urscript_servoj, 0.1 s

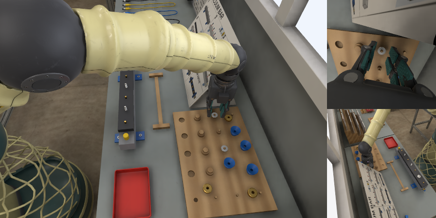R joints 128 25 14 76 -32 -56 -45, 884 -395 48, 0 0 -100, 79 -61 0, 35. Torso joints 530. Camera 485 -692 668, 31 52 -80, 84 -54 -3
servoj([2.2253, 0.4302, 0.2368, 1.3337, -0.5512, -0.9714, -0.7827])
rq_move(176)
set_torso([0.530])

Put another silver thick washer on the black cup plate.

servoj([2.2138, 0.4296, 0.2364, 1.3324, -0.5514, -0.9613, -0.7830])
